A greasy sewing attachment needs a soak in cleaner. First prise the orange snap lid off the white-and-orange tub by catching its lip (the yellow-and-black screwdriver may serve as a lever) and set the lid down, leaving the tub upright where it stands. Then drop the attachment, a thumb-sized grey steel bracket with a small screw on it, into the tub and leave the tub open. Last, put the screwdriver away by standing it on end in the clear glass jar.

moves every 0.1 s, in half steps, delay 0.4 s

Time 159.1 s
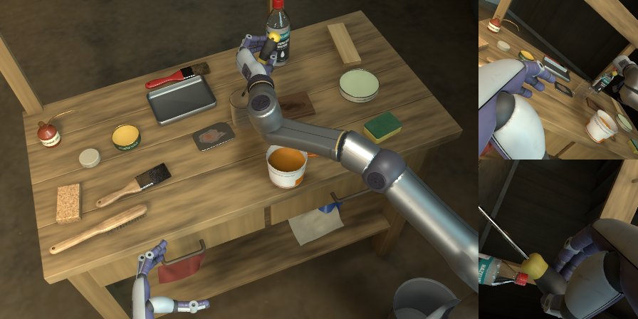C554 R503716504549518585419474552026t517530637i524573638m506572638r487569634 L454732351575531558560503420106t515527626i530370628m506369628r481369624

R492532498
R489552497
R486564497
R482572497
R479572496
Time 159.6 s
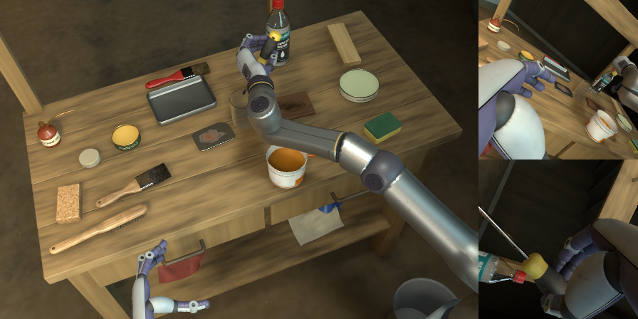C554 R503718504550516585419474552026t517530637i524573638m506572638r487569634 L454732351575531558560503420106t515527626i530370628m506369628r481369624

R483564496
R487550498
R489536497
R491520496
R492514495
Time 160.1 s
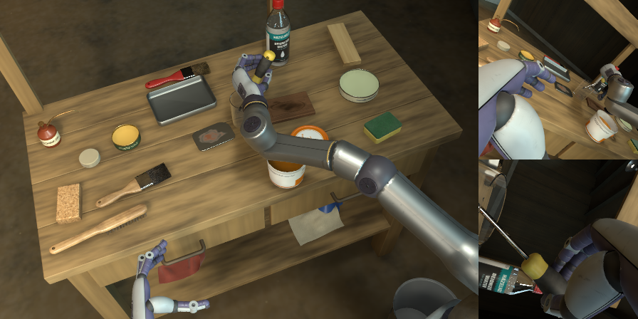C554 R498736503550516585419475552026t517530637i524573638m506572638r487569634 L454732351575531558560503420106t515527626i530370628m505369628r481369624

R492512498t500519495i499490497m500492497r500498499
R494506499t500507499i500496499m500497499r500499500
Rt500499500i500501500m500501500r500501500
Rt500499500i500502500m500502500
Rt500499500i500502500m500502500r500502500
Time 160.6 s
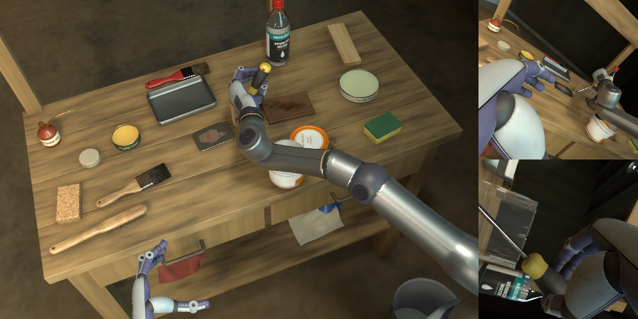C554 R496744502550516585419474552026t517529637i524573638m506572638r487569634 L454732351575531558560503420106t515527626i530370628m506369628r481369624

Rt500499500i500502500m500502500r500503500
Rt500495500i501505500m500506500r499507500
Rt500490500i501511500m500512500r499512500
Rt499486500i501515500m500516500r499513500
Rt499486500i501514500m500515500r499515500
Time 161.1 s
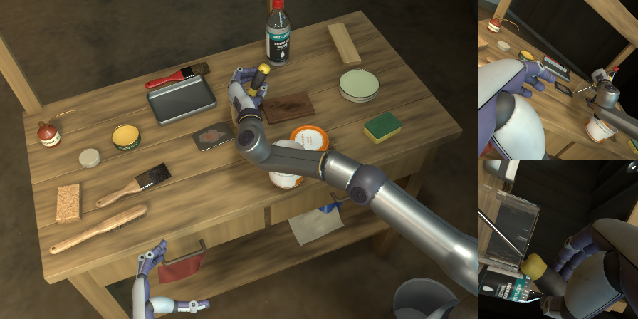C554 R496744502550516585419474552031t517527637i525575638m506574638r486571634 L454732351575531558560503420106t515527626i530370628m506369628r481369624

Rr499513500
hold
hold
hold
hold
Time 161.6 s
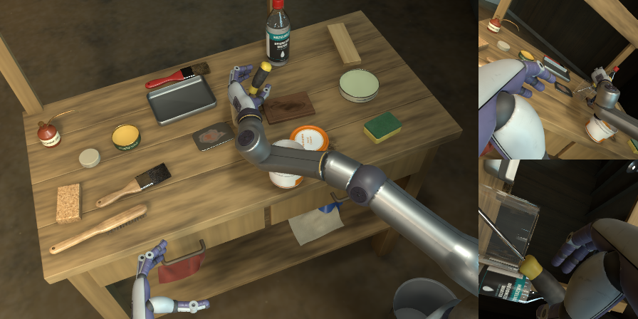C554 R495744502550516585419474552063t516512637i526591638m505592638r485588634 L454732351575531558560503420106t515527626i530370628m506369628r481369624

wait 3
R498502497
R488500481
R477494463
R469484439
R467476419
R484464409
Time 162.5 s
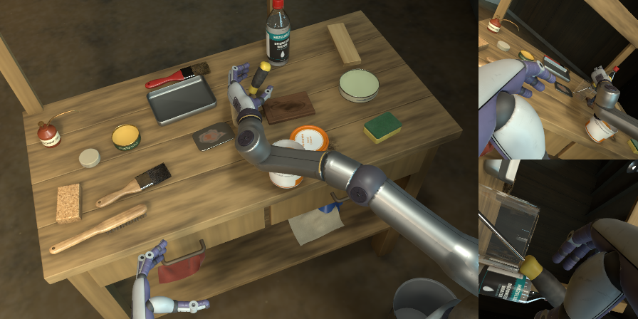C554 R494744500550516585419474552069t516509637i526593638m505594638r484595634 L454732351575531558560503420106t515527626i530370628m505369628r481369624

R504456408
R516460427
R515474451
R510486475
hold
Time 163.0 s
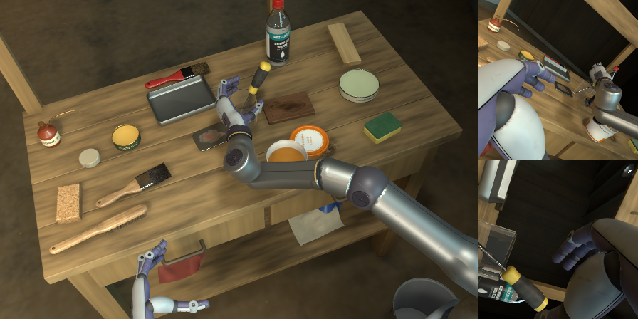C554 R489736479549516586418474552069t516509637i526594638m506594638r484595634 L454731351575531558560503420106t515527626i530370628m505369628r481369624

hold
hold
hold
hold
hold
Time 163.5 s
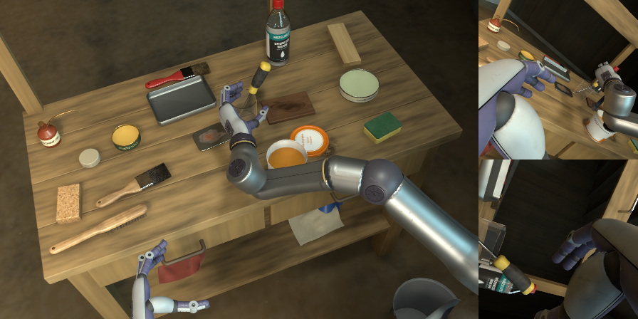C554 R491733472550516585419474552069t516509637i526594638m506594638r484595634 L454732351575531558560503420106t515527626i530370628m505369628r481369624

hold
hold
hold
hold
hold
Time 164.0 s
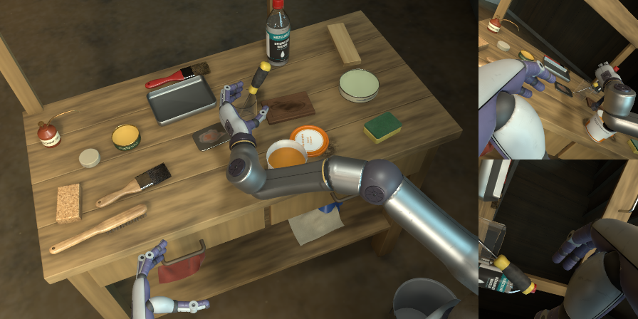C554 R491733473550516585419474552069t516509637i526594638m506594638r484595634 L454732351575531558560503420106t515527626i530370628m505369628r481369624

hold
hold
hold
hold
hold
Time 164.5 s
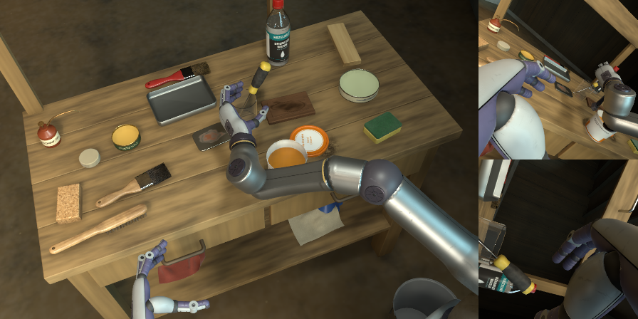C554 R491733473550516585419474552069t516509637i526594638m506594638r484595634 L454732351575531558560503420106t515527626i530370628m506369628r481369624

done
